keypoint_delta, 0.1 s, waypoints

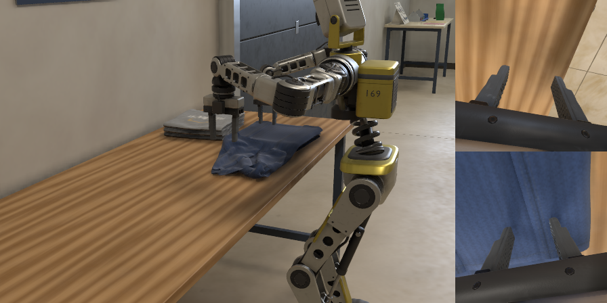R 163 588 2401, 0 100 1, -90 0 43, 50. L -16 454 1669, -1 100 0, 91 1 -42, 60. Base. Camera 1457, 0 29 96, 100 1 0

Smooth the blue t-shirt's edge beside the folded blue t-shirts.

R499507500499500500499500500 L500500501 B500500500
